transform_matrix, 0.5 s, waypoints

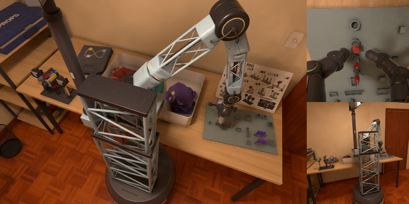R 311 -460 83, 7 1 -100, 100 6 7, 28, tips 0 -27 176, 30 125 157, 0 24 178, -30 124 157. Base. Camera -507 -310 1181, 57 22 -79, 36 -93 0
matrix: -0.057 0.996 0.065 0.311 0.998 0.056 0.006 -0.460 0.003 0.065 -0.998 0.083; gripper: 0.028; thumb: 0.000 -0.027 0.176; index: 0.030 0.125 0.157; middle: 0.000 0.024 0.178; ring: -0.030 0.124 0.157
base: 0.000 0.000 0.000

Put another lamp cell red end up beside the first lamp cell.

matrix: -0.069 0.996 0.064 0.311 0.998 0.069 0.006 -0.460 0.002 0.065 -0.998 0.074; gripper: 0.017; thumb: 0.000 -0.022 0.175; index: 0.030 0.121 0.161; middle: 0.000 0.016 0.176; ring: -0.030 0.120 0.161
base: 0.000 0.000 0.001
